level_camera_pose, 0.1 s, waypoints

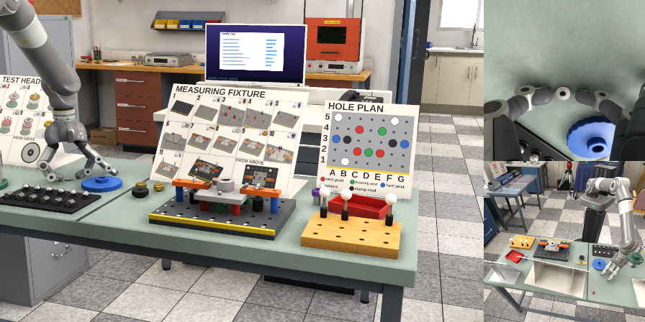R -493 457 1473, 1 100 1, 87 -1 49, 32, tips 0 -29 158, 30 122 159, 0 26 160, -30 123 159. Base. Camera 440, 0 26 97, 100 -1 0
R377614618501600501587499549032t500500500i500500500m500500500r500500500 B500500500

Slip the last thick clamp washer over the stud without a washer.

R377614618501600501588498548032i500503497r500501499
